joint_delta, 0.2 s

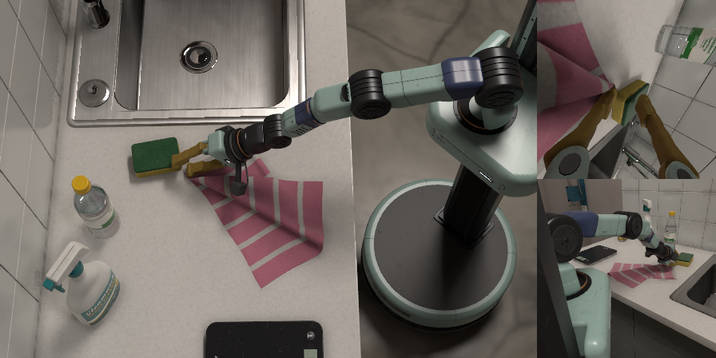R joints 42 89 45 0 -11 92, 488 -381 943, 63 -56 -54, 37 -39 84, 31. Torso joints 847. Camera 851 311 2579, -26 -31 -92, -70 71 -4

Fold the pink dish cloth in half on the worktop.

R499450509536586463501
